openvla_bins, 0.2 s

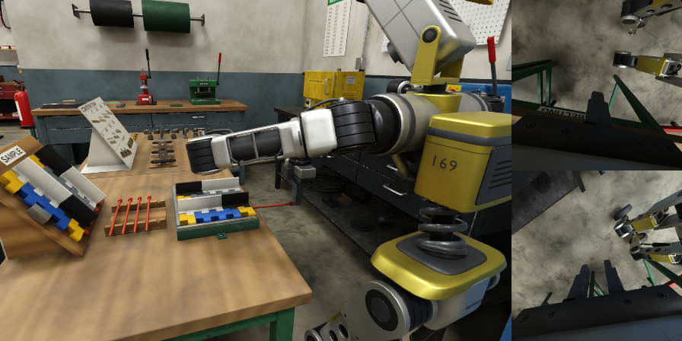R 460 -67 976, -2 94 34, 2 34 -94, 28. L 124 92 849, -2 94 33, 31 33 -89, 0. Base. Camera 412, 2 -94 -34

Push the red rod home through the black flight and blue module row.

128 128 128 128 128 128 64 124 128 128 128 128 128 1 128 128 128
